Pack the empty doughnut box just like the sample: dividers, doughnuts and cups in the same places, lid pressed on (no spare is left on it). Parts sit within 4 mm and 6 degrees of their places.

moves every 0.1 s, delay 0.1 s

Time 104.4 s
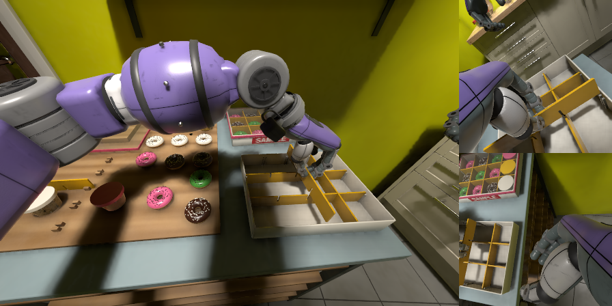C541 R602534305435561454498559581039t515520624i521574625m504574625r488575622e621525242 L538561306511599499401511495000t515459623i523445625m506446624r489457555e436525294

L500502500
L500502500501500500500
L500502500
L500502499
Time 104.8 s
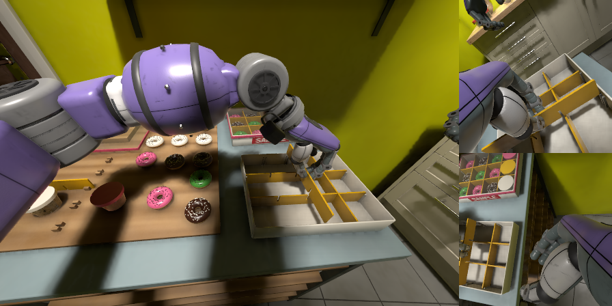C541 R602534305435561454498559581039t515520624i521574625m504574625r488575622e621525242 L538561306511599500401511495000t515459623i523445625m506446624r489457555e436525294

L500502499
hold
Lm500506498
L500500500
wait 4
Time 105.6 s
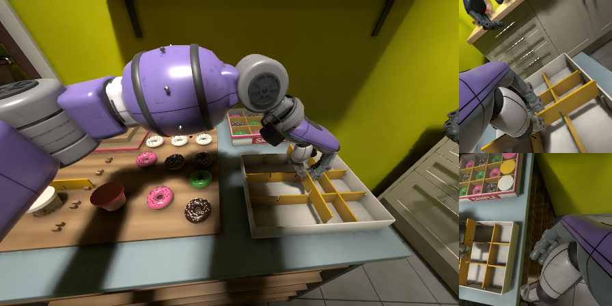C541 R602534305435561454498559581039t515520624i521574625m504574625r488575622e621525242 L538562305511599500401511495000t515459623i523445625m506446624r489457555e436525294

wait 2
L500499500
L500498499500501500500
L500496500
L501496500
L501496500
